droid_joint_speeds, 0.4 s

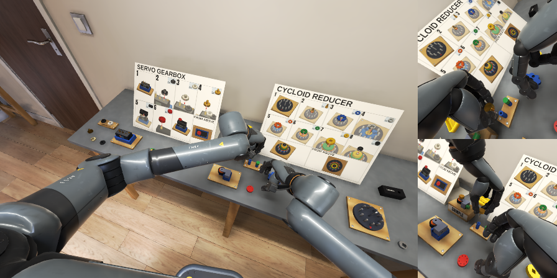R joints -6 50 -38 131 5 -55 68, 449 -139 93, 7 31 -95, 100 -5 6, 45, tips 16 16 123, 26 77 125, 6 77 125, -13 40 67. L joints 45 24 -62 94 35 -57 26, 553 -93 95, 0 0 -100, -67 74 0, 11, tips 16 -34 123, 25 -62 124, 6 -59 123, -13 -41 58. Torso joints 720. Base. Camera 126 11 670, 63 9 -77, 14 -99 0

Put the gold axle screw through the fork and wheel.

[0.00, 0.00, 0.00, 0.00, 0.00, 0.00, 0.00, 0.53, 0.000, 0.000, 0.000, 0.000, 0.000, 0.000, 0.000, 0.000, 0.000, 0.000, 0.000, 0.000, 0.00, 0.01, 0.01, 0.03, 0.00, -0.02, 0.00, 1.00, 0.000, -0.002, 0.000, 0.000, 0.000, 0.000, 0.000, -0.002, 0.001, 0.000, -0.004, -0.005, 0.000, 0.000, 0.000, 0.000]
